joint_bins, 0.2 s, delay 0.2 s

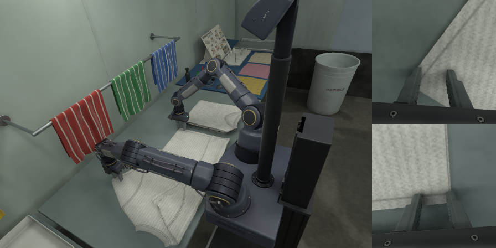R joints 24 60 18 75 -47 51 -74, 563 -309 841, 0 0 -100, 100 0 0, 34. L joints 5 79 11 38 -34 66 -78, 674 185 842, 0 0 -100, -100 0 0, 34. Torso joints 592. Base. Camera -115 640 1772, 44 -65 -61, -87 -48 -11

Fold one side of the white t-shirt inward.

128 129 128 128 128 127 128 78 129 128 128 128 128 127 128 78 128 128 128 128
